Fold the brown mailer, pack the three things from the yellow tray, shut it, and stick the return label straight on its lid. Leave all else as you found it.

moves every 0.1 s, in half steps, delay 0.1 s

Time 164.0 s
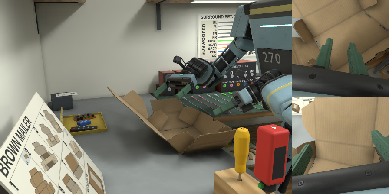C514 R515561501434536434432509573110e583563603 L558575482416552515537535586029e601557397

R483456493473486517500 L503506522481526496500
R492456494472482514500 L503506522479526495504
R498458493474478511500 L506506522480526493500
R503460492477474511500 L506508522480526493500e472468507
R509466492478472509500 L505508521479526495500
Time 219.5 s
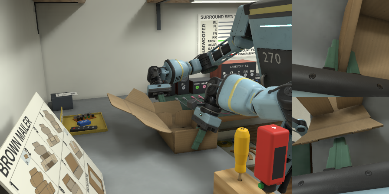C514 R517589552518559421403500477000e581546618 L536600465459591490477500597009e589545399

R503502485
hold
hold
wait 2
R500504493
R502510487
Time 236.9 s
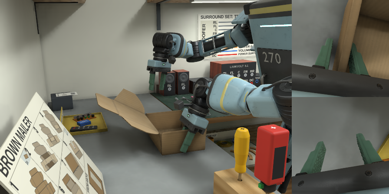C514 R508566549484599493430484431059e562530612 L525600463459591490477500597029e587543402

R486498537494532498500
R486496537495532496505
R486498537495532496500 L498504499500500500500
R486500537494530498500
R489500532496524499497
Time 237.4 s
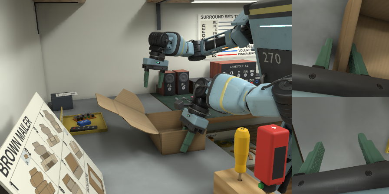C514 R504565559485599492411483457064e565529616 L525600463459591491477500597029e586542401

R492500521498518499500 L500504497
R496500509498510499500
hold
hold
hold
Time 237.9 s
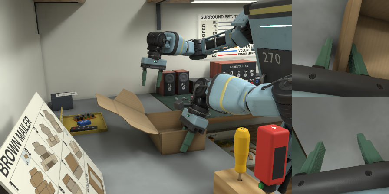C514 R502565564485598492406483471061e567528618 L525600463459591491477500597029e586542401

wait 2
L501504496497500500500
L500506493493500500500
L500510493491500498500
L500516493491500498500
L501520496493500500500
R497502500 L501526496
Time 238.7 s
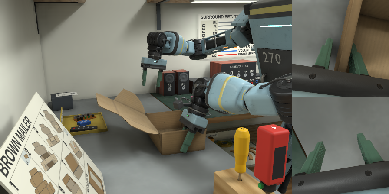C514 R502565564485598492406483471061e567528618 L526600462460591486477505597029e585542403

L501530496
L501534496
hold
hold
hold
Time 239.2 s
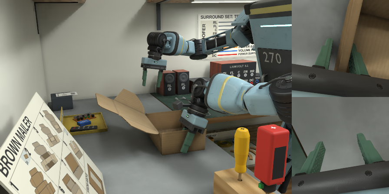C514 R502566564485598492406483471061e567528618 L526601462462592486477505597029e585542404

hold
L496526495498498506500
L496522499499498504504
L494512501501498506500
L493500502504498505500
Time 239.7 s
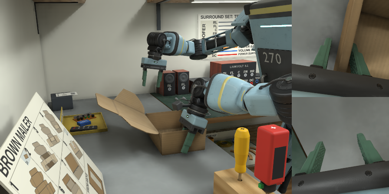C514 R502565564485598492406483471061e567528618 L526601463463592488477504597033e585542403

L496488502504498501500
L497474500505498496500
L500460500506498492500
L504456501504500488500e487472498
L504456501503502485500
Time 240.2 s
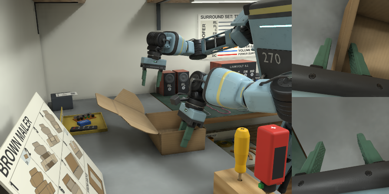C514 R502565564484598492406483471061e567528618 L526594463468594493476499597033e585541402

L504456501503504485500
L506454499502504487500
L507450498502506487503
L512458494501510488500
L521470485502516491496
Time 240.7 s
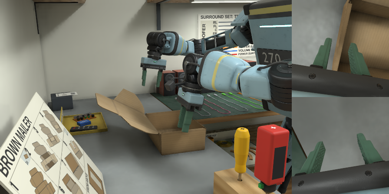C514 R502565564485598492406483471061e567528618 L527581463479598496480500598033e582533401

L538480466501522496500
L552486446498526499495
L564494443500524500505e546492427
L568500448501520498490
L567502453500516497497
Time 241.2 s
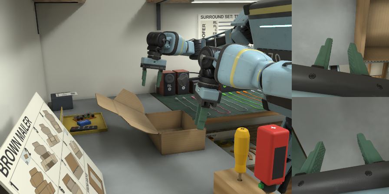C514 R502565564485598492406483471061e567528618 L540576451481598500501500600028e589531387

L566502457500514497500
L572506459500514500500
L578508458500512500500
L581512460498512499500
L580514465498512499500
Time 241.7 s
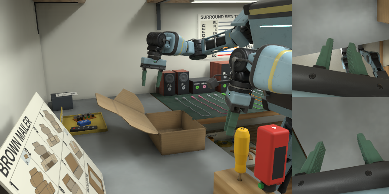C514 R502565564485598492406483471061e567528618 L561578439482598503514500599027e605530371

L569514474501510498500
L550512482501506498500e543490475
L527508490
hold
hold
